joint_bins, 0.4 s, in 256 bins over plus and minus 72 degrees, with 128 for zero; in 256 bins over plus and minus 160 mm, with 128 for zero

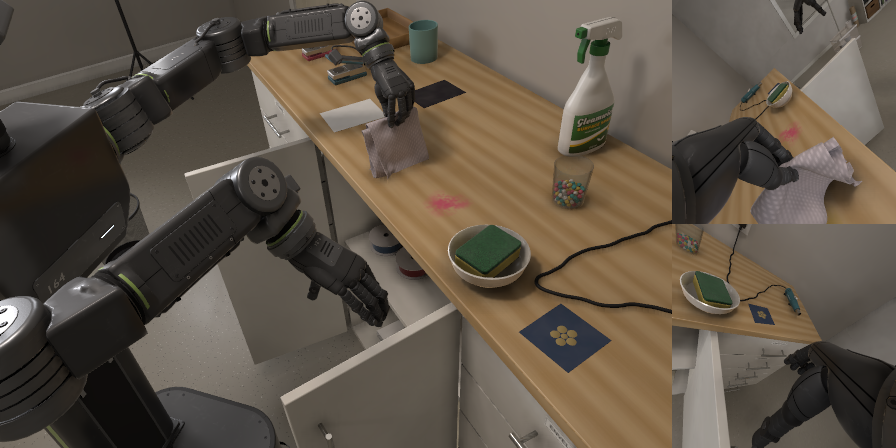R joints 103 16 -95 97 -115 81 -97, 548 26 1015, 0 0 -100, 100 0 0, 81, tips 13 -10 103, 18 89 104, 3 90 105, -11 90 102, -24 88 86. L joints 108 87 -104 76 124 -70 -59, 466 520 993, 5 -4 -100, -74 67 -6, 0, tips 12 -28 106, 18 -41 105, 3 -41 106, -11 -38 102, -24 -40 92. Torso joints 679. Camera 773 -417 1562, -35 69 -64, 93 35 -13

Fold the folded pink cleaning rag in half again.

128 128 128 128 128 128 128 255 128 128 128 128 128 128 128 128 128 128 128 128 128 128 128 118 136 121 120 152 133 98 0 128 128 128 128 128 128 128 128 128 128 128 128 128 128 128 128
